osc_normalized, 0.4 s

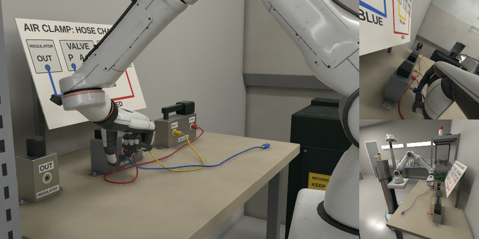R 629 -181 40, 11 -29 -95, -25 -93 25, 0, tips 24 50 154, 26 79 156, 9 64 89, -14 60 80, -31 59 72. Base. Camera 146 676 338, 35 -92 -19, -93 -36 0

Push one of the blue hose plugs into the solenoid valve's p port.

[0.088, -0.016, 0.002, 0.002, 0.002, -0.005, 1.00, 0.000, 0.000, 0.000, 0.000, 0.000, 0.000, 0.000, 0.000, 0.000, 0.000, 0.000, 0.000, 0.000, 0.000, 0.000, 0.000, 0.000, 0.000]
